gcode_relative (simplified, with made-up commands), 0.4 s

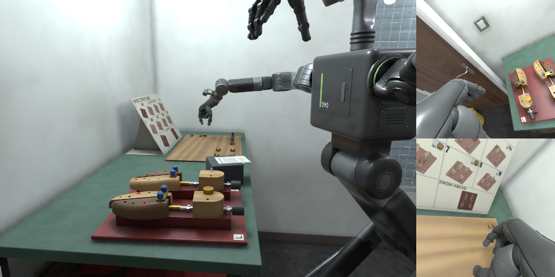R 367 -707 117, 0 1 -100, 59 -81 -1, 23, tips 15 20 124, 15 73 126, 6 43 75, -10 40 66, -22 39 60. L 356 222 446, 0 0 -100, -100 -10 0, 96, tips 15 12 123, 21 -106 124, 4 -106 125, -13 -107 122, -28 -104 102. Base. Camera 589 769 361, -15 -96 -22, -99 16 0

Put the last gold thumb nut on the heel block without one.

T1 G91 G1 X-10.5 Y-87.8 Z-7.3 A0.0 B0.5 C-16.7 S22.2
